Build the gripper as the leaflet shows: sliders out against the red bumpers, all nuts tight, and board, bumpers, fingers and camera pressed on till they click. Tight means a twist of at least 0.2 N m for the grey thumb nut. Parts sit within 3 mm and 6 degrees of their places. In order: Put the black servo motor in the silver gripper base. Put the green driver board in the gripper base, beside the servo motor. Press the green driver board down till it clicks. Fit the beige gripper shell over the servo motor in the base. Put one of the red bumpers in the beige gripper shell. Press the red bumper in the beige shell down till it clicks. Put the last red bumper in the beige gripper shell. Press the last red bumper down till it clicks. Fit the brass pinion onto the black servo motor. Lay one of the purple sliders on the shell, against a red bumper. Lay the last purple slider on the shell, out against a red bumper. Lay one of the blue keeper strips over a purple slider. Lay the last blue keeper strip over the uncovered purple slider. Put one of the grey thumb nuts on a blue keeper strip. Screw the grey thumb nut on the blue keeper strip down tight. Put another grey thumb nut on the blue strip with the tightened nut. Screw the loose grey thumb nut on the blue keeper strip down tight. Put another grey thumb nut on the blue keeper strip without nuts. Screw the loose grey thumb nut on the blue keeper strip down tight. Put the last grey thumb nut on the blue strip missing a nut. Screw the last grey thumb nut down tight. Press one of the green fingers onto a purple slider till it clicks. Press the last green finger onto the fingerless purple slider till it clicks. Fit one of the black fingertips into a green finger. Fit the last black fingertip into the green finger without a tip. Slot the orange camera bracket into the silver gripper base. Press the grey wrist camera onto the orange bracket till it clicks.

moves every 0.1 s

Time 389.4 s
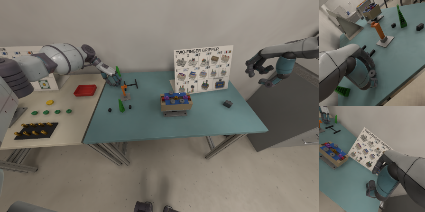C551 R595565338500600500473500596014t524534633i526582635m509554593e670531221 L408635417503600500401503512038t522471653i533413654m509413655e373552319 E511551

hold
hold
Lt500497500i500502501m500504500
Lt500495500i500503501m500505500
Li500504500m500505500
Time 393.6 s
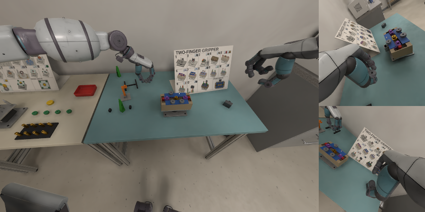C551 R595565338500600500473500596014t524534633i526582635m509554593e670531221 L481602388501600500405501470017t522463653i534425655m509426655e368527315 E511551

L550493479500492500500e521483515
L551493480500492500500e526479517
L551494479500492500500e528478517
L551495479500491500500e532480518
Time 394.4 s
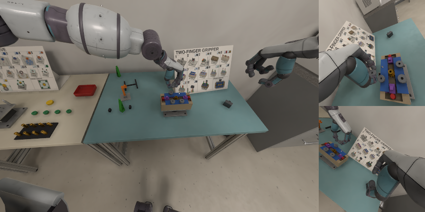C551 R595565338500600500473500596014t524534633i526582635m509554593e669531221 L521599372501600499414500449017t522463653i534425655m509426655e392512329 E511551

L527510489500496499500e524500512
L518512493500496500500e517504509
L511514496500497500500e510508506
L504510498e503507503
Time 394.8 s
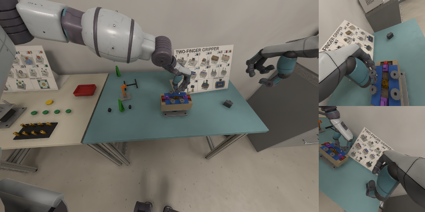C551 R595564337500600500473500596014t524534633i526582635m509554593e669531221 L530603368501600498417500445017t522463653i534425655m509426655e400513333 E511551

Le502502501
hold
L500502499
hold
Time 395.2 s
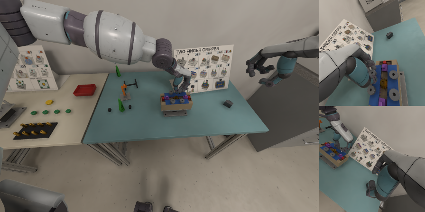C551 R595564337500600501473500596014t524534633i526582635m509554593e670531221 L530604368501600499417500445017t522463653i534425655m509426655e400514333 E511551

L500501500498500500500
L500502501495500500500
L500503502495500500500
L500504501497500500500
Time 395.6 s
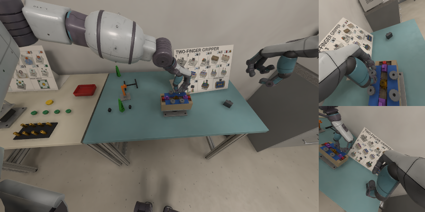C551 R595564337500600500473500596014t524534633i526582635m509554593e670531221 L530605368501600494417498445017t522463653i534425655m509426655e401514334 E511551

L500504500
L500504500
L500504500
hold
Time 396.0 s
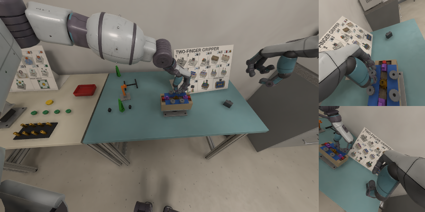C551 R595564337500600500473500596014t524534633i526582635m509554593e669531221 L530606368501600493417497445017t522463653i534425655m509426655e401515334 E511551

hold
hold
L500501499500511500500e500500500
L500501499500523500500
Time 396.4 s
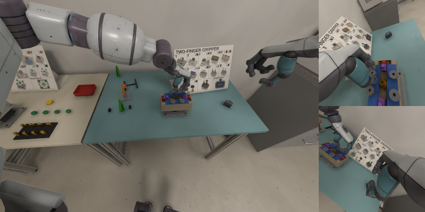C551 R595564337500600500473500596014t524534633i526582635m509554593e669531221 L530607368501600494414497449017t522463653i534425655m509426654e401516334 E511551

L501500499500529499500
L501500499500530499500e496540504
L500500500500532499500e499551505
L500500500500535499500
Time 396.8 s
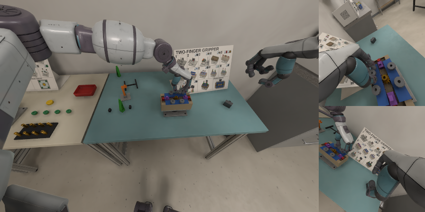C551 R595565337500600500473500596014t524534633i526582635m509554593e670531221 L530607368499600495401499488017t522463653i534425655m509426654e400529335 E511551

L500500500500537499500
L500500500501541499500
L500500500501545500500e533521511
L500500500501550500500t500486496i498507498m500506498e544514513
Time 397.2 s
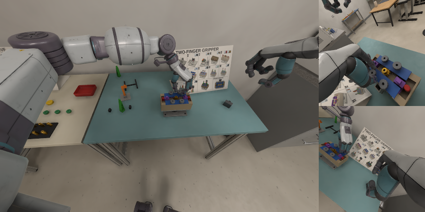C551 R595565338500600500473500596014t524534633i526582635m509554593e670531221 L530607368499600498410500543017t522463653i534425655m509426654e408542339 E511551

L501500500500555500500
L500500500500558499500e559506513
L501501501500559500500
L501500501500559500500e562494508
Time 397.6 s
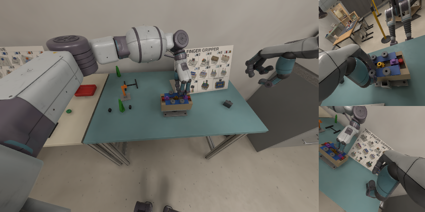C551 R595565337500600500473500596014t524534633i526582635m509554593e670531221 L530607368502600499467502594017t522462653i533425655m509425655e429545344 E511551

L501500501500559501500e559487505
L501500501500548502500e547476503
L501500501500527502500
L500500501501509502500
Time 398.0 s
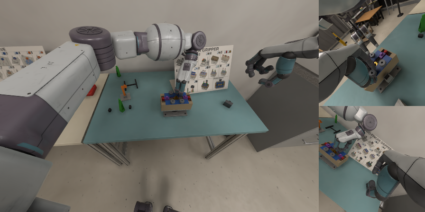C551 R595565337500600500473500596014t524534633i526582635m509554593e669531221 L530607368502600496530503595017t522462653i533424655m509426655e446539345 E511551

L500500501
hold
Lt499491497i499506498m500504498
Lt500497499i500502499m500502499
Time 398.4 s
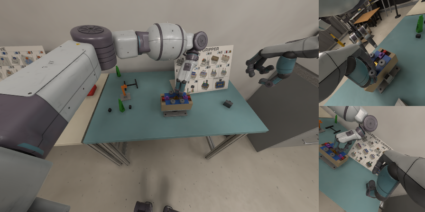C551 R595565337500600500473500596014t524534633i526582635m509554593e670531221 L531607368501600497531502595017t522462653i533424655m509425655e447539345 E511551

L500500501500499500500t500501500i500499500m499500500
Lm500499500
L500500501500496500500t500501500
L500500500501479500500t500501500i500499500m500499500e484500500
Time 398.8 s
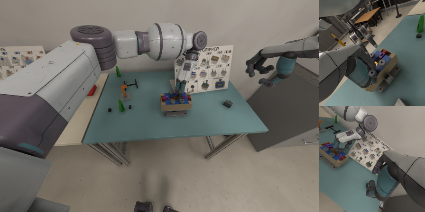C551 R595565337500600500473500596014t524534633i526582635m509554593e670531221 L531607368501600497529502596021t522464653i534422655m509423655e446539345 E511551

L500499500501459500500t500503500i500498500m500498500
L498498500500445500500t500504500i499496500m500496500e448502497
L498498500499441499500t500503500
L498497500499440498500t500501500i500497500m500496500e434497490
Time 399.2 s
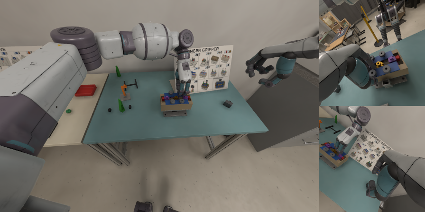C551 R595565337500600500473500596014t524534633i526582635m509554593e670531221 L530607368500600499463501593028t522467653i533419655m509420655e429539344 E511551

L499497500500441498500t499498500m500498499
L498498500500444498500i501500499e439486484
L499499499500449497500
L499499499500455497500e459474485
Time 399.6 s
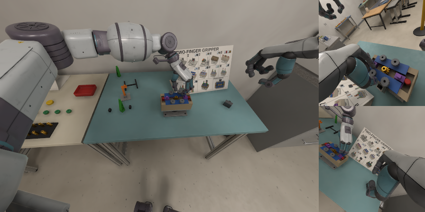C551 R595565338500600501473500596014t524534633i526582635m509554593e670531221 L530606369501600499409501541027t521466653i534418654m509418654e407535339 E511551

L500499498500462498500
L500499499501467498500
L500500499501470499500
L500500499501471499500e497461493
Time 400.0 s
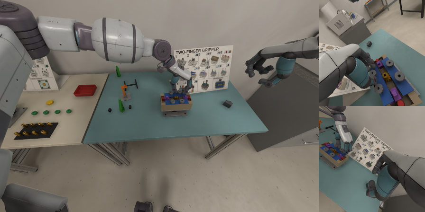C551 R595565338500600500473500596014t524534633i526582635m509554593e670531221 L530606368502600500400502493027t521466653i534418654m509418654e400522335 E511551

L500499499501473499500
L500499499501474499500e502475496
Re500501499 L500500499500475500500e497498499
L500501499500475500500e493518501
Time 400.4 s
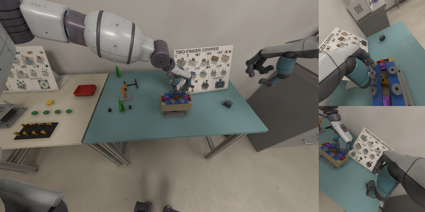C551 R595565337500600500473500596014t524534633i526582635m509554593e669531222 L530606368502600500410502457027t521466653i534418654m509418654e400513333 E511551

L501500500501471500500e494537504
L500500500501464500500e499543506
L500499500501458500500
L501499500501453500500
